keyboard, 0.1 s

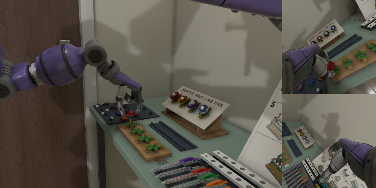R 192 -33 467, 0 100 0, 65 0 76, 96, tips 15 -12 123, 21 106 124, 4 106 125, -13 107 122. L -32 275 770, 1 100 0, -91 1 -42, 22, tips 15 -22 124, 15 -72 126, 7 -44 72, -10 -40 64. Base. Camera 339, 0 27 96, 100 -1 0

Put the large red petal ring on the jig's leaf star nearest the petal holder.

L> f1 x2
